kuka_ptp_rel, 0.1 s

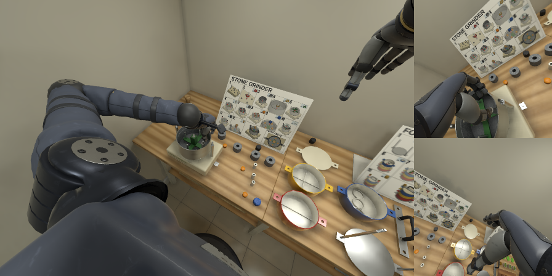R joints 105 15 -72 91 -111 101 -110, 549 3 517, 0 0 -100, 100 0 0, 96, tips 15 -12 123, 21 106 124, 4 106 125, -13 107 122, -28 104 102. L joints 46 78 -68 133 33 -69 78, 434 318 197, 0 0 -100, -97 -23 0, 32, tips 15 -23 124, 24 -70 125, 6 -70 126, -10 -40 66, -21 -39 60. Torso joints 804. Base. Head 40 52. Camera 107 49 709, 48 40 -78, 64 -77 0

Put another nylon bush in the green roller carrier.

R: PTP_REL {A1 -0.08, A2 0.04, A3 -0.04, A4 0.25, A5 -0.06, A6 0.00, A7 0.19}
L: PTP_REL {A1 0.84, A2 -2.52, A3 -0.46, A4 -0.88, A5 -0.28, A6 -0.14, A7 -1.53}
L: GRIP(31.2)
SET_torso({t1 1.3})
